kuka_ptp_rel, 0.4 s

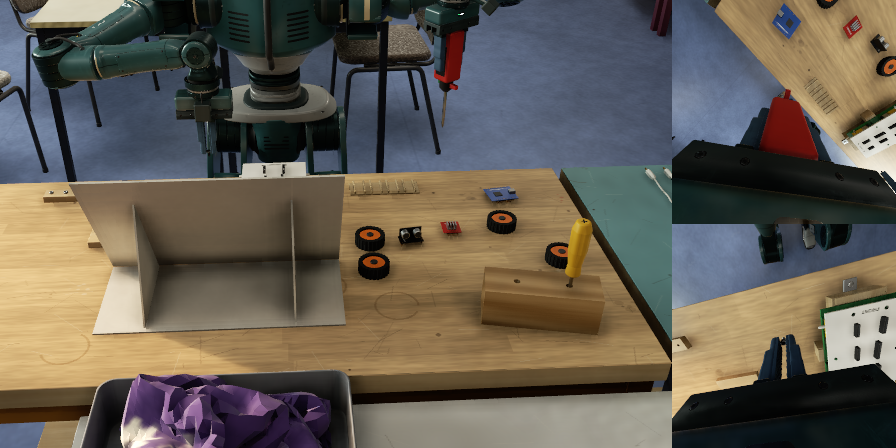R joints 77 41 -78 125 -96 99 82, 348 -125 113, 0 0 -100, -2 100 0, 8. L joints 42 95 -12 128 -67 111 75, 275 376 264, 0 0 -100, 58 -81 0, 42. Torso joints 403. Base. Camera 1806 93 844, -84 3 -54, 3 100 0

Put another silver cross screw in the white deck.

R: PTP_REL {A1 1.12, A2 -16.94, A3 -1.71, A4 -7.81, A5 -1.13, A6 1.30, A7 9.02}
R: GRIP(5.5)
L: GRIP(31.8)
